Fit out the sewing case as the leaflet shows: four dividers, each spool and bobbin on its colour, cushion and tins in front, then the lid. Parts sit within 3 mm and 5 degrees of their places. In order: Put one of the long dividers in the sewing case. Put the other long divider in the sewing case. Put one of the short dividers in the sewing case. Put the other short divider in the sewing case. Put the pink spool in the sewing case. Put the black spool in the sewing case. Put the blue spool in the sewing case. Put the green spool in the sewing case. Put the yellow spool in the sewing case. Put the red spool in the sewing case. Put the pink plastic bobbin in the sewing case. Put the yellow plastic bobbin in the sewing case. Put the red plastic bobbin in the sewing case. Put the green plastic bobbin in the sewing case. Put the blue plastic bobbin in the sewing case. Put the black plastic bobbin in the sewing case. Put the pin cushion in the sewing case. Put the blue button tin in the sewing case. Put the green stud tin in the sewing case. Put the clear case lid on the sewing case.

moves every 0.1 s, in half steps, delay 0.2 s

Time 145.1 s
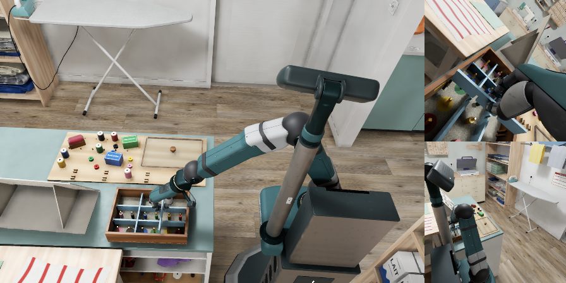C547 R468760407497600503400498496000t514539623i520553625m503553624e569656410

R499496499
R499494499
hold
hold
R500498500
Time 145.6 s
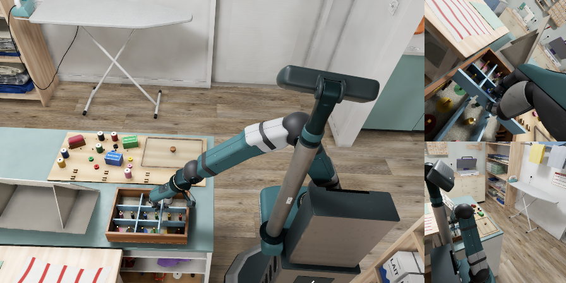C547 R467759406497600503400498496000t514539623i520553625m503553624e569656410

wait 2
R501500499
hold
R503502500
R501506501
R500506500
R500506500
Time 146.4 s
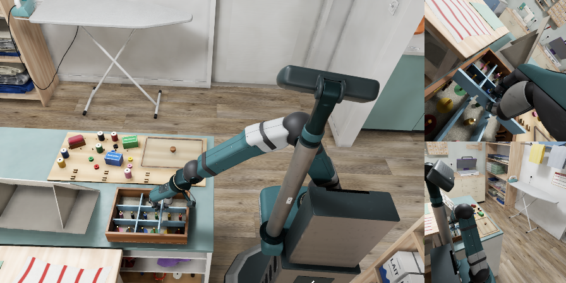C547 R468759406497600503400498496000t514539623i520553625m503553624e569656410

hold
hold
R500500500
hold
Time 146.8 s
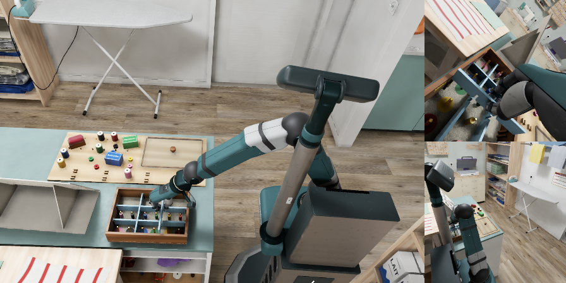C547 R468760406497600503400498496000t514539623i520553625m503553624e569656410

hold
R500504500
R499508501
R500510500
R500508500
R503508500
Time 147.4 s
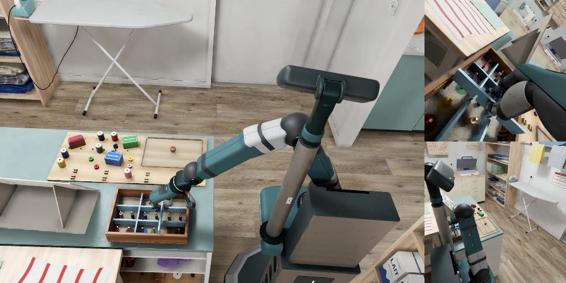C547 R467761406497600503400498496000t514539623i520553625m503553624e568656410

R501508501
hold
hold
hold
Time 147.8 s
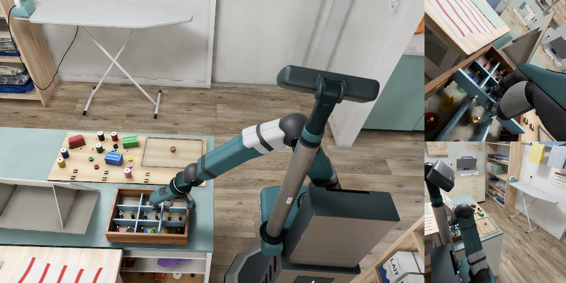C547 R467763406497600503400498496000t514539623i520553625m503553624e567657410

R500502500
R501504499
R500506497
R499506499
R500506500
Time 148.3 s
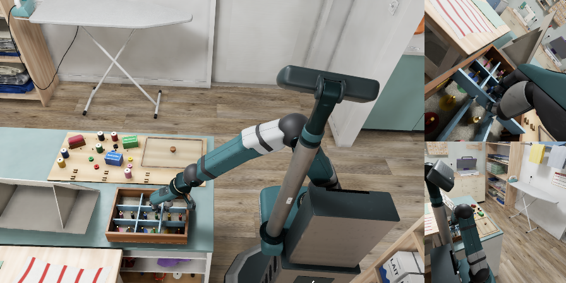C547 R468764406497600503400498496000t514539623i520553625m503553624e567657410

R501506499
R501506499
R500508500
R500508500499502499500
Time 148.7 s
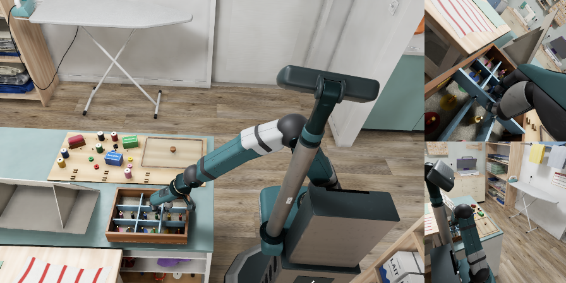C547 R467765406497600502400498496000t514539623i520553625m503553624e566657410

R501508499
R501506499
R501504499499502501500
R501504499
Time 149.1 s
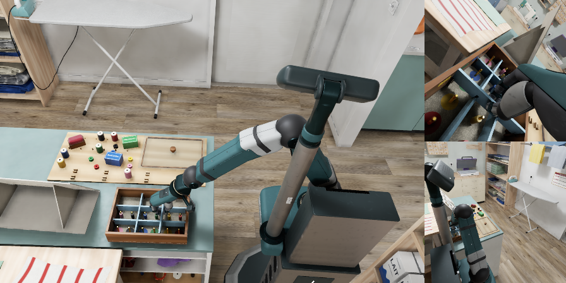C547 R468766406498600502400498497000t514539623i520553625m503553624e565658410

hold
hold
hold
R500502500
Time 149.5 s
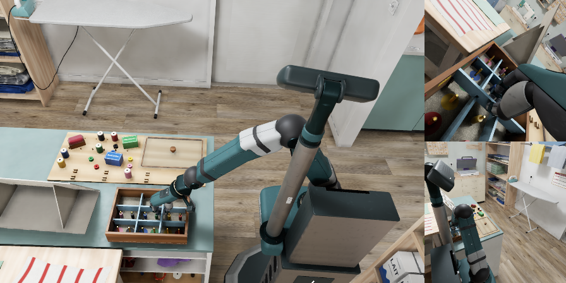C547 R468767406497600501400497498000t514539623i520553625m503553624e565658410

R500504500501498499500
R500506500
R501506501
R501504501
R500504500
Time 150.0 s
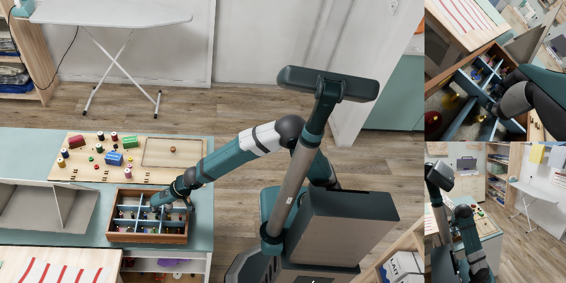C547 R467768406498600502400498497000t514539623i520553625m503553624e564659410

R500506503
R500506503
R501506501
R500506500
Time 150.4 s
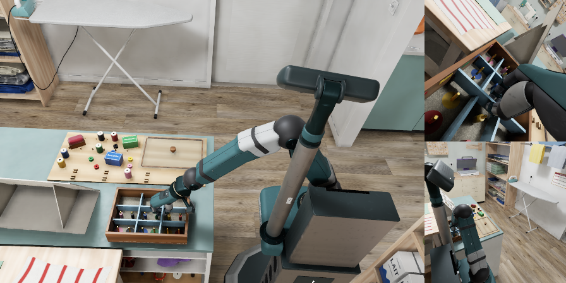C547 R467769407498600502400498497000t514539623i520553625m503553624e564659410

R500504500
hold
hold
Rt500508497i500495498m501497498
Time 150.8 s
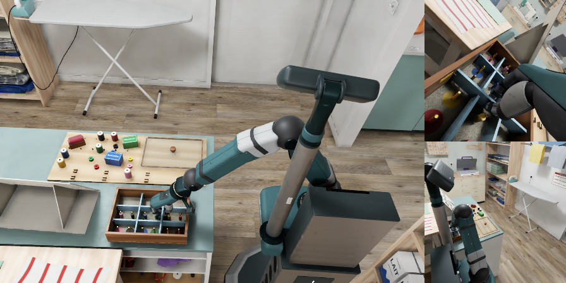C547 R467770406498600502400498497000t514538623i520553625m503553624e563659410

R500500500t499500500i500499500m500499500
Rt500498500i500502500m500502500
Rt500497500i500503500m499503500
hold
hold
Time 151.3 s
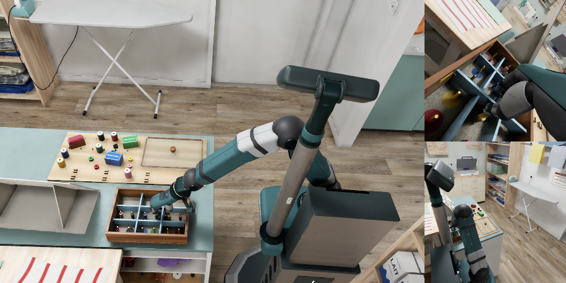C547 R467770406498600502400498497003t514536624i521555625m503554625e563659410

Rt500501500i500502500m500503500
Rt501500500i500502500m501503500
Rt501499501i500503501m501503501
hold
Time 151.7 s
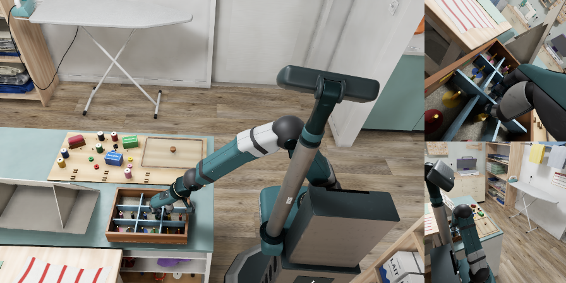C547 R467770406498600502400498497007t514536623i521558625m503558624e563659410

Ri500501500
R500496497m500502500
R499492499
R500486500
R500480500m501501501
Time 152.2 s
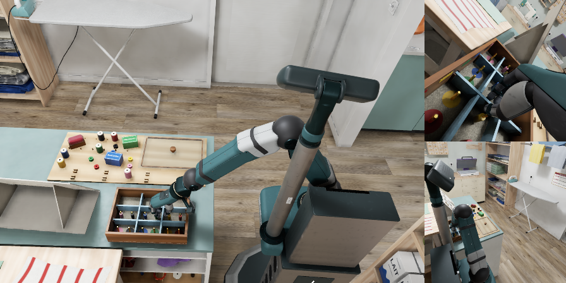C547 R467769406498600502400498497010t515534624i521559625m504559625e564659410

R500480500
R500484500m500499500
R500490500
hold
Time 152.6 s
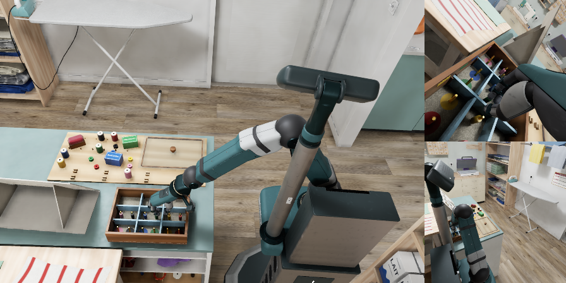C547 R467766406498600502400498497011t515534624i521559625m505561626e566658410

hold
hold
R500490500t500497500i500503500m500503500
R500480500499502501500t500494500i500506500m500506500
R500462500t500492500i500508500m500508500
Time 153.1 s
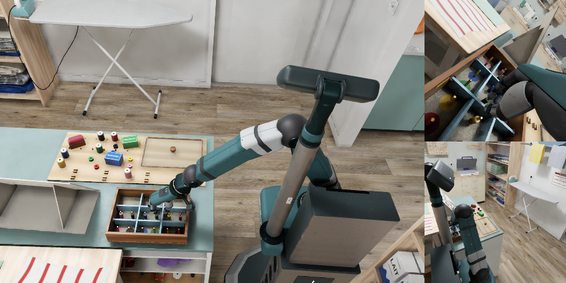C547 R467765406498600502400498497011t515534624i521559625m504560625e566657410

R501452501499502504500t500495500i500505500m500505500
R501448501499502504500t500491500i500508500m500508500
R501454499497502503500t500495500i500505500m500505500
R500468500499502501500t500493500i500507500m500507500
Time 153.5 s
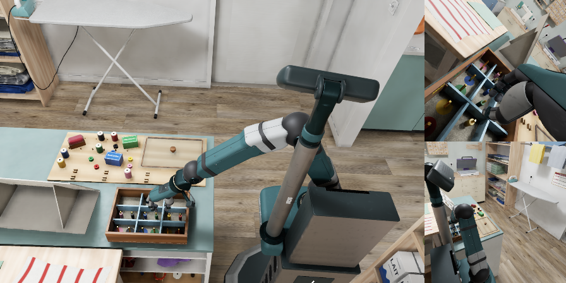C547 R467757406496600501400496499025t515527624i521567625m504567625e571654410

R501482499m500504500
hold
hold
R500500500
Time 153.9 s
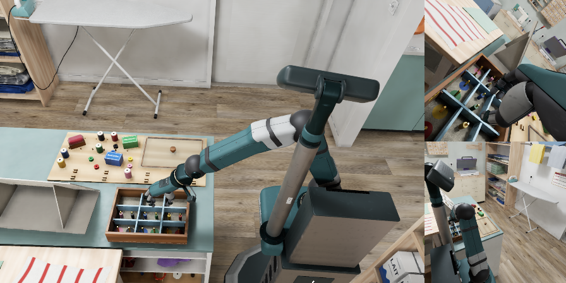C547 R467751406495600500400495500040t515520624i521574625m504575625e574653410

hold
R500500503
B504500501
B511500501
B520500500
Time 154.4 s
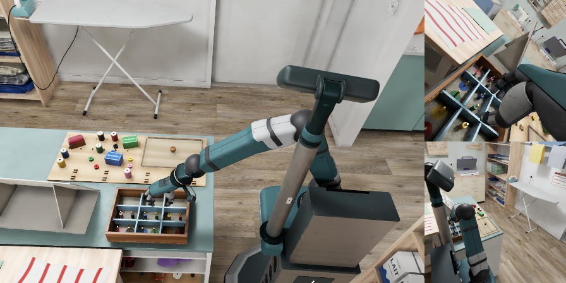C547 R467751407495600500400495500041t515519624i521575625m504575625e574653411

B528500499
B536500499
B543500500
B550500500
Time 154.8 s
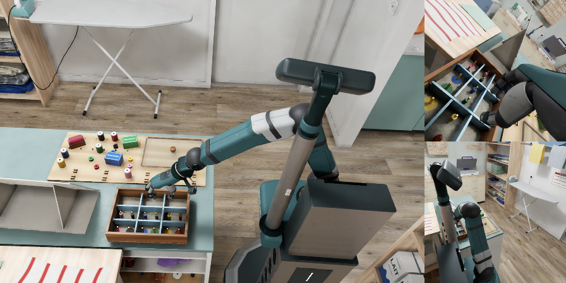C547 R468751418495600500400495500041t515519624i521575625m504575625e574653421

B556500499
B561500499
B566500499
B569500499
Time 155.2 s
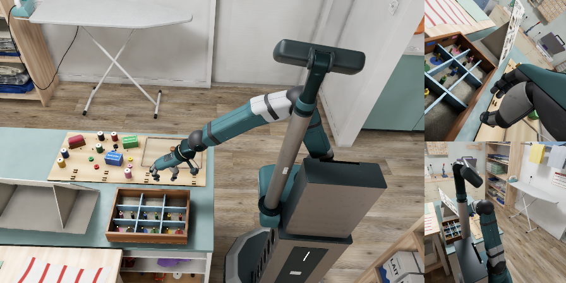C547 R469751441495600500400495500041t515519624i521575625m504575625e576653444

B572500498
B574500498
B575500499
B575500499
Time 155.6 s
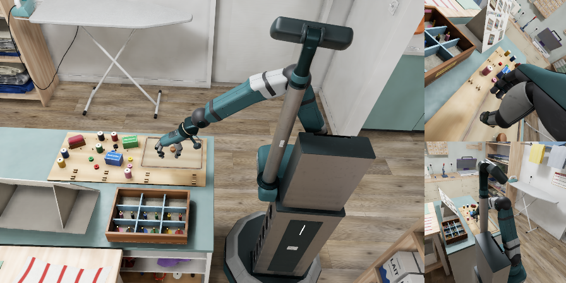C547 R471751471495600500400495500041t515519624i521575625m504575625e578653474

B574500499
B571500498
B568500498
B565500499
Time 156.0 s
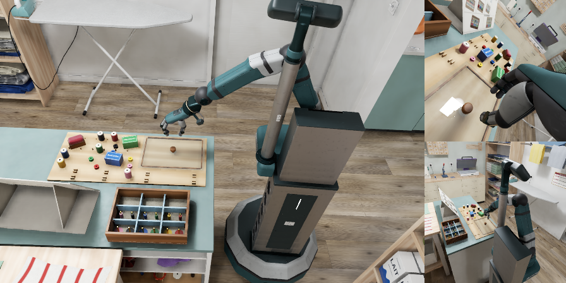C547 R473751502495600500400495501041t515519624i521575625m504575625e580653504

B560500499
B554500499
B548500499
B541500499
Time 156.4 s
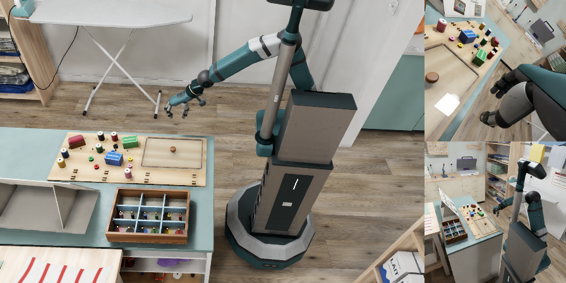C547 R475751528495600500400495501041t515519624i521575625m504575625e581653530

B533500499
B526500500
B518500500
B509500500
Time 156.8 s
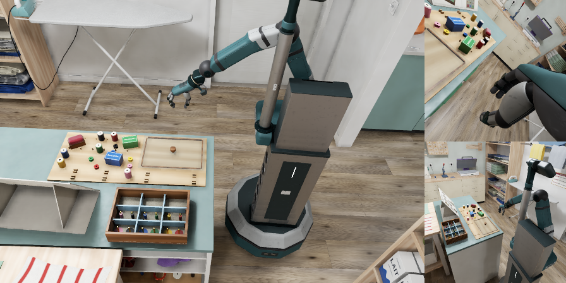C547 R476751542495600500400495501041t515519624i521575625m504575625e582653544

B503500502
B503500507
B507500514
B512500521
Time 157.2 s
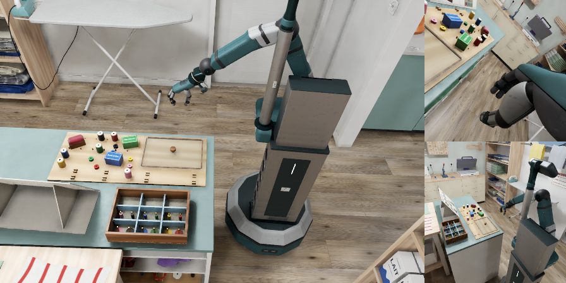C547 R476751544495600500400495501041t515519624i521575625m504575625e582653547

R501500499 B516500528
B519500535
B523501542
R500498500 B526501548
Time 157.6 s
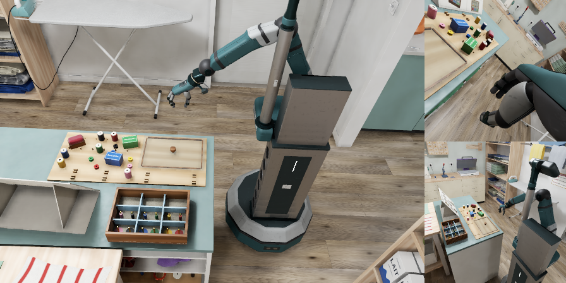C547 R476751539495600500400495493041t515519624i521575625m504575625e582653550

B530501553
B533502558
B536502565
B538502569
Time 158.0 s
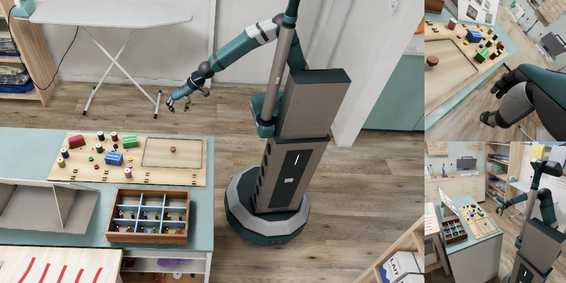C547 R476751530495600499403495478041t515519624i521575625m504575625e579653556

R501500499 B540503572
B543503577
B545503579
B546504582
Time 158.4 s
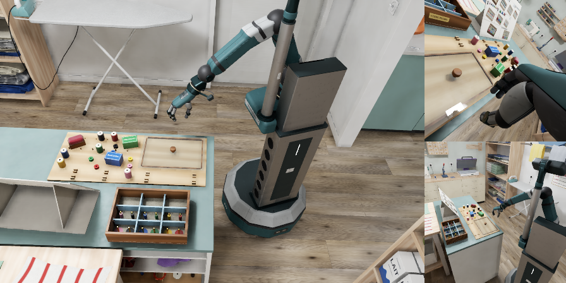C547 R479751516495600498409495458041t515519624i521575625m504575625e574653564

B547504586
B549504586
B549504586
R500500500 B550504588
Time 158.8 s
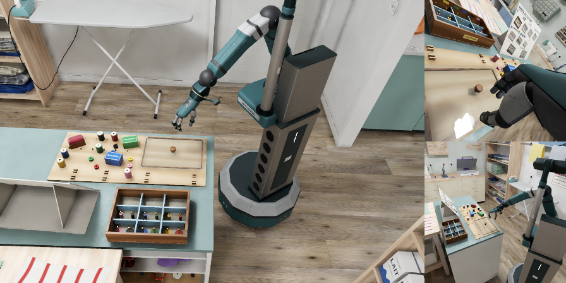C547 R486751502496600497422495437041t515519624i521575625m504575625e567653572

B549504588
B549504587
B549504587
B548504585
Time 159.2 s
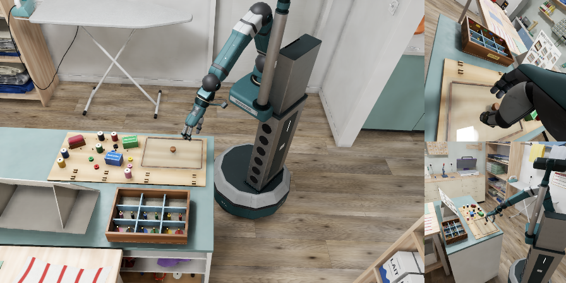C547 R497751490497600496441495420041t515519624i521575625m504575625e557653578

B546504582
B544504579
B543504575
R500500500 B541504571
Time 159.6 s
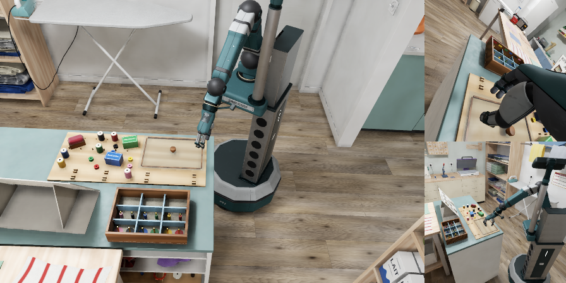C547 R509751481498600495462495408041t515519624i521575625m504575625e547653581

B538503566
B535503561
B533503557
R500500500 B530502552
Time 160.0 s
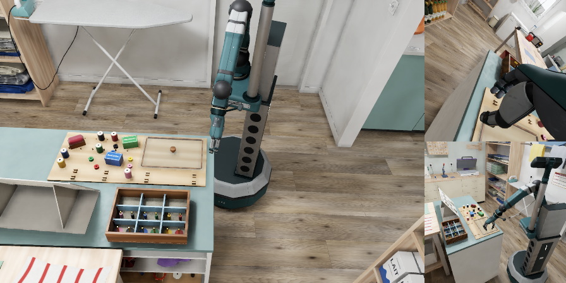C547 R521751476499600495481495402041t515519624i521575625m504575625e537653581

B526502544
R500500500 B522502539
B519502534
B515501527
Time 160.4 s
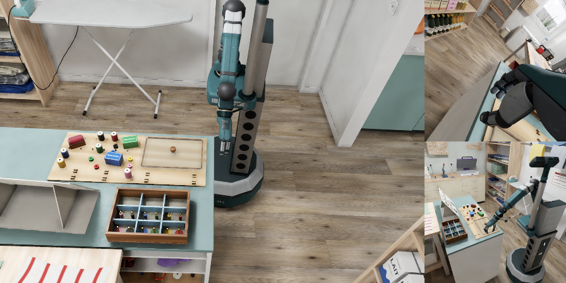C547 R529751474500600495495495400041t515519624i521575625m504575625e531653581

B512501519
R500500500 B508501513
R499500501 B504501508
B505501504
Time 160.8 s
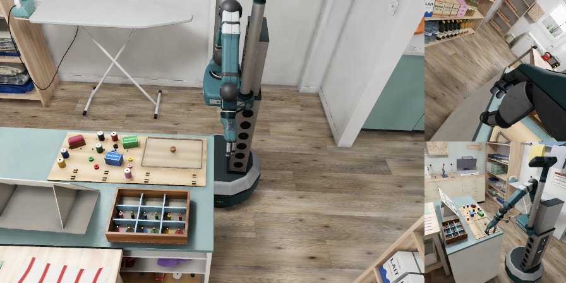C547 R533751474500600495501495400041t515519624i521575625m504575625e528653580

B513501503
B527501500
B540501495
B551500492
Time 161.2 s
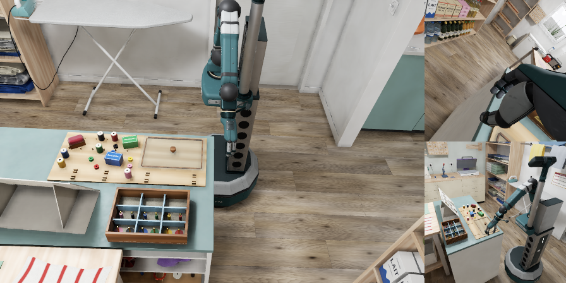C547 R530751474500600495503495400041t515519624i521575625m504575625e523653580

B558500491
B563499492
B566499492
B566499493
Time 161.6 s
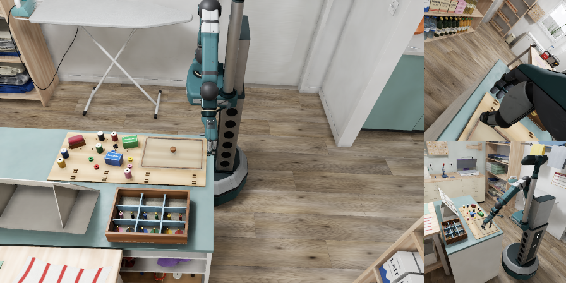C547 R506751475500600495503495400041t515519624i521575625m504575625e500653581

B563499495
B556499495
B547499496
B536499497
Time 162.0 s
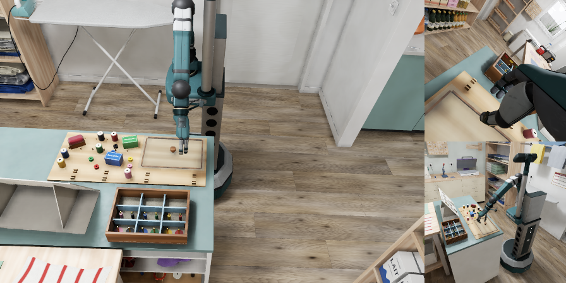C547 R479751476500600495502495400041t515519624i521575625m504575625e474653582

B523499498
B510499499
B502499504
B500499511
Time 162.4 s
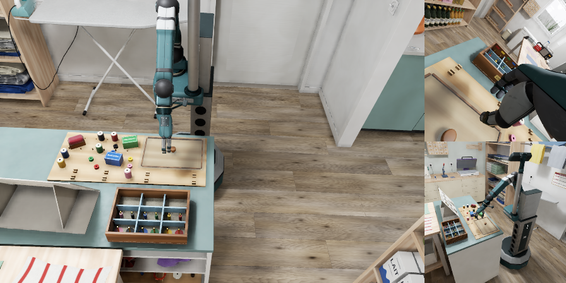C547 R467751476500600495501495400041t515519624i521575625m504575625e462653582

B501499520
B501499527
B502499533
R503498500 B502499539
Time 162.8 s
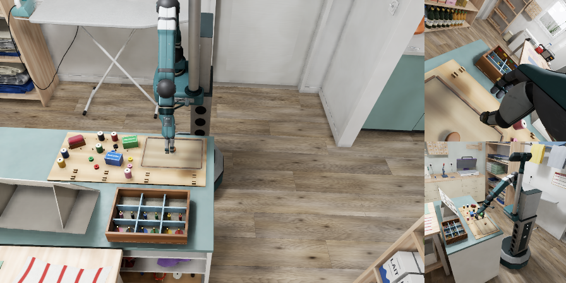C547 R473751476500600495506495400041t515519624i521575625m504575625e464653582

B503499545
B504499552
R503500500 B504499557
B504499563
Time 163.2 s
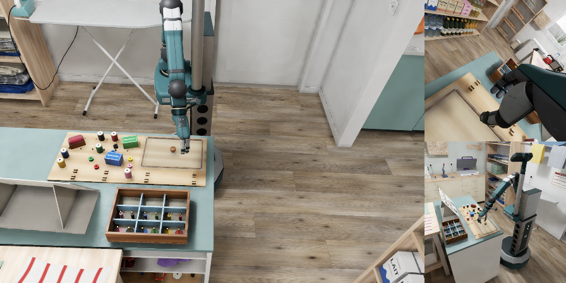C547 R490751476501600495518495402041t515519624i521575625m504575625e467653581

B505499568
B506499572
B506499576
B505499580
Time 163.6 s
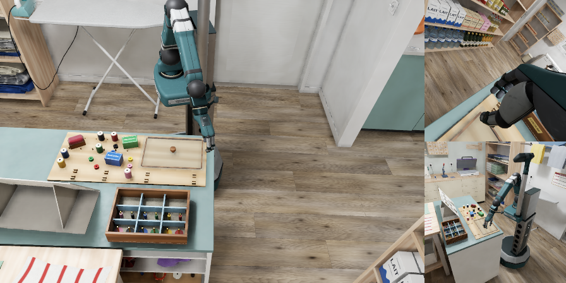C547 R515751481502600495537495407041t515519624i521575625m504575625e473653579

R501500501 B506499584
R501500501 B506499586
B507499589
B507499590
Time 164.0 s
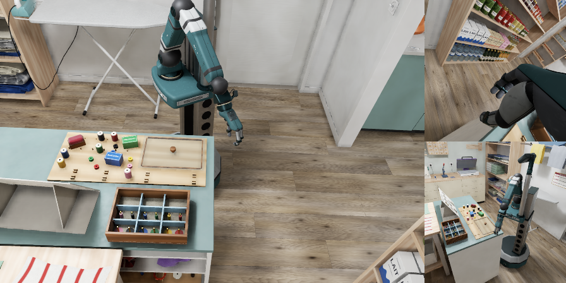C547 R544751494503600496557495418041t515519624i521575625m504575625e480653579

B507499591
B506499591
B507499591
B507499590
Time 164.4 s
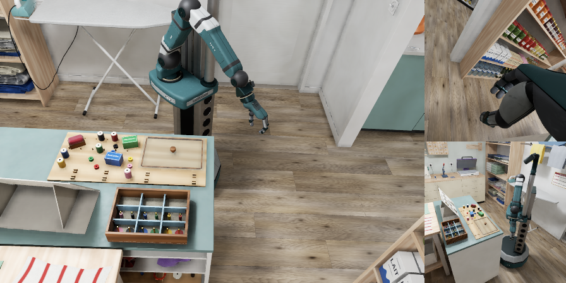C547 R571751515504600497576495435041t515519624i521575625m504575625e488653581

B507499589
B507499586
B507499583
B506499580
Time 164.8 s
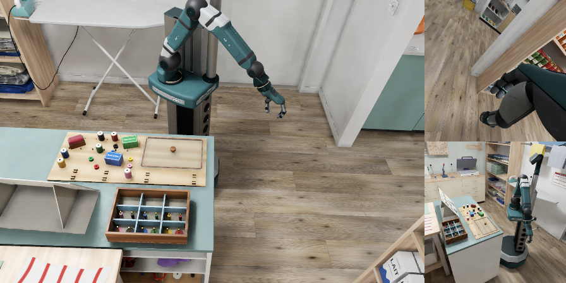C547 R592751541504600498590495456041t515519624i521575625m504575625e494653585

B506499576
B506499570
B506499565
B505499560
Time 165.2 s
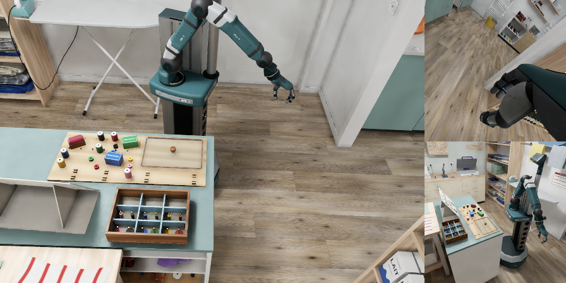C547 R604751567505600499597495476041t515519624i521575625m504575625e499653589

B505499554
R500500500 B504499547
R499500499 B504499541
B503498533
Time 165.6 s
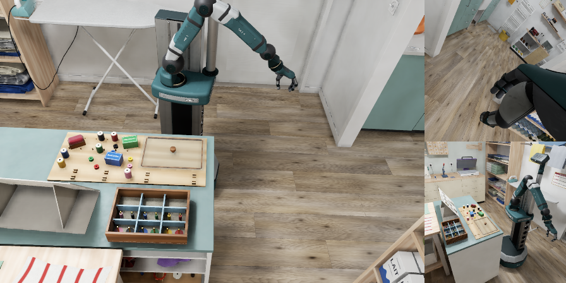C547 R609751587505600499599495491041t515519624i521575625m504575625e502653593

B503498525
R499500499 B502498518
R500500497 B502498511
hold
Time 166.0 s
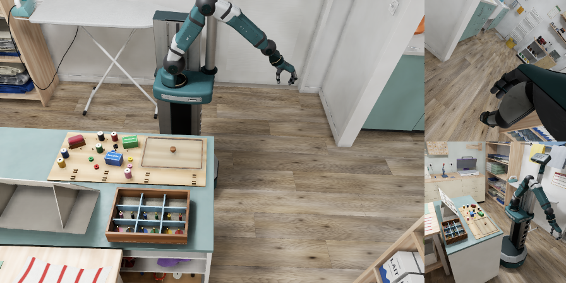C547 R610751597505600500600495499041t515519624i521575625m504575625e503653595

hold
hold
hold
B502500500
